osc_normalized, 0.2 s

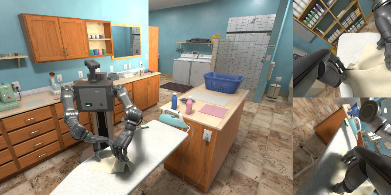R 763 219 897, 36 31 -88, -60 80 4, 84, tips 15 6 149, 24 108 150, 5 107 149, -15 104 145, -32 103 131. L 890 343 987, 11 9 -99, -71 71 -1, 1, tips 19 -46 146, 25 -69 148, 4 -61 149, -15 -60 145, -32 -63 130. Camera 1574 434 1611, -93 6 -36, 7 100 -1

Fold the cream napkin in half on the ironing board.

[-0.032, -0.028, -0.002, -0.052, 0.045, -0.028, -0.42, -0.005, -0.027, -0.004, 0.000, 0.000, 0.000, 0.000, 0.000, 0.000, 0.000, -0.007, 0.000, 0.000, 0.000, 0.000, -0.030, -0.042, 0.004, 0.000, 0.000, 0.000, 1.00, 0.000, 0.000, 0.000, 0.000, 0.000, 0.000, 0.000, 0.000, 0.000, 0.000, 0.000, 0.000, 0.000, 0.000, 0.000]
